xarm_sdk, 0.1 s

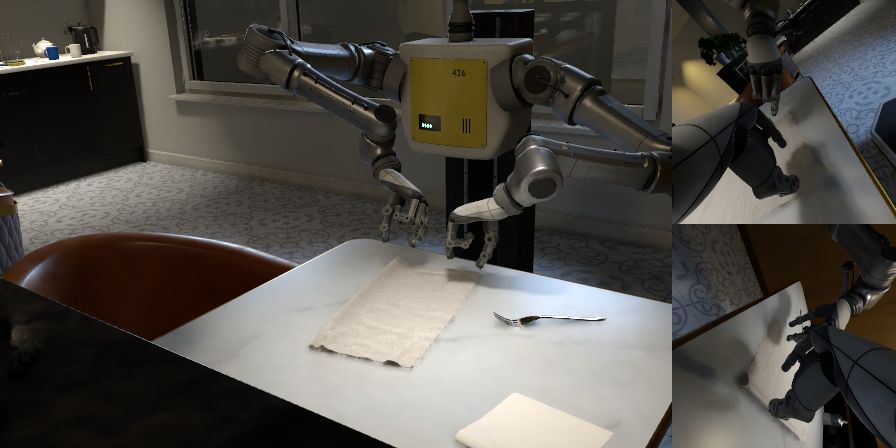R 488 97 65, 58 7 -81, -11 99 1, 28, tips 14 20 134, 16 82 136, 7 47 80, -11 43 71. L 472 245 48, 5 -16 -99, -18 97 -17, 28, tips 13 -20 134, 16 -81 136, 7 -47 80, -11 -44 71. Camera 1631 878 588, -72 -61 -33, -62 78 -6
right.set_servo_cartesian([487.6, 97.1, 65.2, 179.1, 36.0, -174.3])
right.set_gripper_position(231)
right.move_thumb(13.5, 19.9, 134.3)
right.move_index(16.5, 81.7, 135.7)
right.move_middle(6.9, 46.9, 79.8)
right.move_ring(-10.7, 43.2, 71.2)
left.set_servo_cartesian([472.0, 244.8, 48.4, -170.2, 1.2, -169.0])
left.set_gripper_position(233)
left.move_thumb(13.5, -19.6, 134.0)
left.move_index(16.3, -81.3, 135.9)
left.move_middle(6.6, -47.2, 79.9)
left.move_ring(-10.8, -43.7, 71.3)

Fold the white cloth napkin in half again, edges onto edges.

right.set_servo_cartesian([483.5, 97.5, 63.3, 178.9, 35.9, -174.5])
right.set_gripper_position(229)
right.move_thumb(13.4, 20.1, 134.2)
right.move_index(16.4, 81.9, 135.7)
right.move_middle(6.9, 46.9, 79.9)
right.move_ring(-10.7, 43.4, 71.0)
left.set_servo_cartesian([467.3, 243.7, 46.6, -170.2, 1.0, -169.1])
left.move_thumb(13.3, -19.5, 134.0)
left.move_index(16.1, -81.2, 135.8)
left.move_middle(6.6, -47.4, 80.0)
left.move_ring(-10.8, -43.3, 71.3)
